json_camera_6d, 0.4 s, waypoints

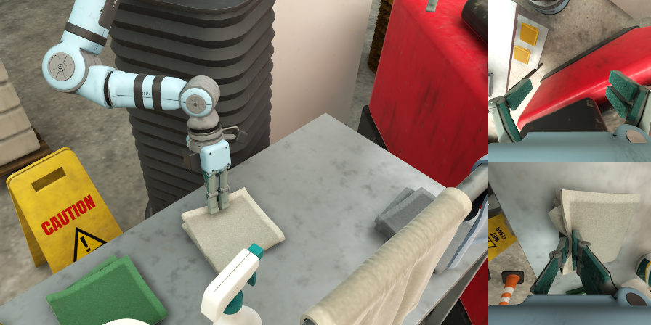R -57 80 883, 9 86 51, 55 39 -74, 6. L 455 -390 1035, 1 71 70, 42 -64 65, 120. Camera 714, -1 -71 -70
{"right": {"position": [-0.057, 0.080, 0.883], "rotation": [0.831, -0.346, 0.435, 0.548, 0.385, -0.742], "gripper": 0.006}, "left": {"position": [0.455, -0.390, 1.035], "rotation": [-0.908, -0.287, 0.306, 0.420, -0.638, 0.645], "gripper": 0.120}}

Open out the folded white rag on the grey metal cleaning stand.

{"right": {"position": [-0.056, 0.065, 0.864], "rotation": [0.836, -0.338, 0.432, 0.543, 0.392, -0.743], "gripper": 0.005}, "left": {"position": [0.455, -0.390, 1.035], "rotation": [-0.908, -0.287, 0.306, 0.420, -0.638, 0.646], "gripper": 0.120}}
